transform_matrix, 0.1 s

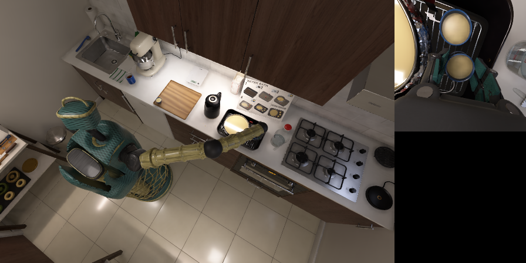R 791 -825 69, 18 1 -98, 6 -100 0, 55. Base. Camera 48 -779 1544, 31 24 -92, 55 -83 -3
matrix: 0.982 0.059 0.177 0.791 0.059 -0.998 0.007 -0.825 0.177 0.003 -0.984 0.069; gripper: 0.055
base: 0.000 0.000 0.000

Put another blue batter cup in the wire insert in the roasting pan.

matrix: 0.982 0.059 0.179 0.790 0.059 -0.998 0.007 -0.825 0.179 0.004 -0.984 0.061; gripper: 0.049
